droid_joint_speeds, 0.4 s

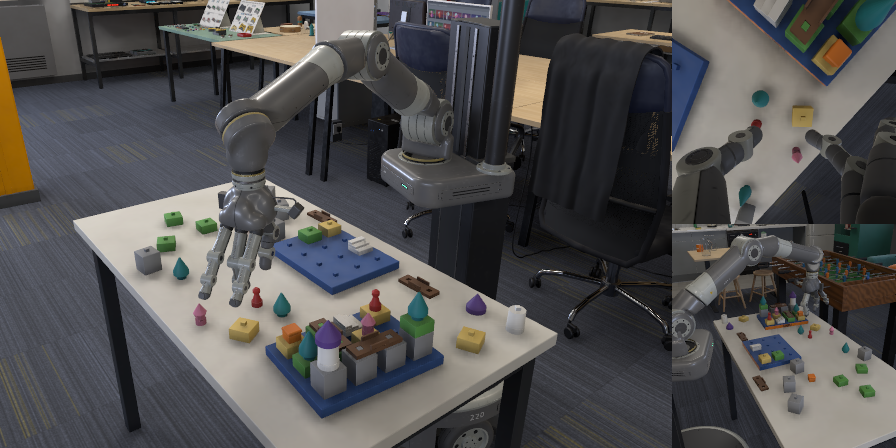R joints -33 51 4 55 -29 88 -37, 646 407 127, 0 0 -100, 68 73 -1, 58, tips 0 -41 176, 30 122 159, 0 40 178, -30 124 157. Torso joints 630. Base. Camera 854 1399 684, -32 -85 -42, -94 35 0

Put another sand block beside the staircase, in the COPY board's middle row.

[-0.03, 0.44, -0.02, -0.62, -0.09, 0.23, -0.18, 0.62, 0.000, 0.000, 0.000, 0.000, 0.000, 0.000, 0.000, 0.000, 0.000, 0.000, 0.000, 0.000, 0.000, 0.000, 0.000, 0.000]
